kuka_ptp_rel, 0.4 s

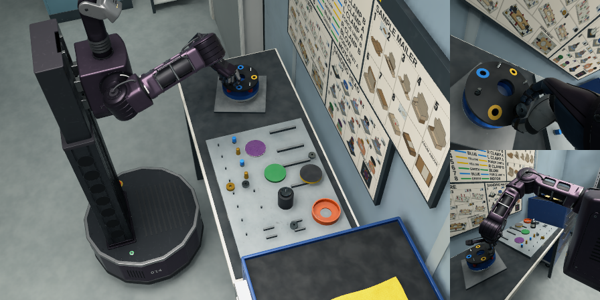R joints 108 -4 -124 101 -104 79 -40, 465 55 118, 0 0 -100, 84 -54 0, 34, tips 13 16 104, 19 62 105, 6 63 105, -8 33 55, -18 33 49. Torso joints 592. Base. Camera 129 -1400 1577, 12 61 -78, 96 -28 -7

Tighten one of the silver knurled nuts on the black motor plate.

PTP_REL {A1 -1.47, A2 12.37, A3 0.84, A4 10.10, A5 -20.40, A6 -15.24, A7 -26.58}
GRIP(34.8)
SET_little({little_x -0.5, little_y 0.3, little_z 1.2})
SET_torso({t1 -0.9})
